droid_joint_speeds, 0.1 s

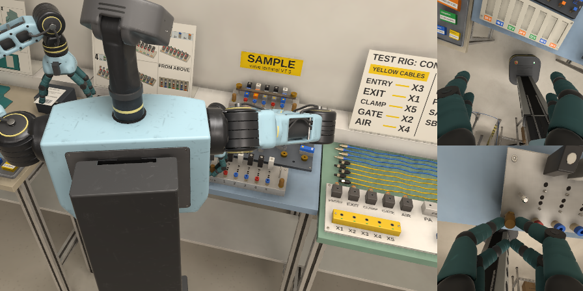R joints 50 65 -80 130 -120 80 -13, 326 -212 50, 0 0 -100, -19 -98 0, 12, tips 18 -14 131, 19 14 131, -19 7 128, -19 -8 128. L joints 104 60 -78 124 -70 106 -23, 362 204 341, 0 0 -100, 0 -100 0, 112, tips 19 66 131, 19 -66 131, -19 -66 131, -19 66 131. Torso joints 798. Base. Camera -620 -89 992, 75 -11 -66, -11 -99 4

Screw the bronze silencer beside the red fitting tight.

[-0.16, -0.17, 0.22, -0.10, -0.03, 0.14, 2.17, 1.00, 0.000, 0.000, 0.000, 0.000, 0.013, 0.007, 0.000, 0.011, 0.001, 0.000, 0.000, 0.000, 0.00, 0.00, 0.00, 0.00, 0.00, 0.00, 0.00, 0.00, 0.000, 0.000, 0.000, 0.000, 0.000, 0.000, 0.000, 0.000, 0.000, 0.000, 0.000, 0.000, 0.000, 0.000, 0.000, 0.00]
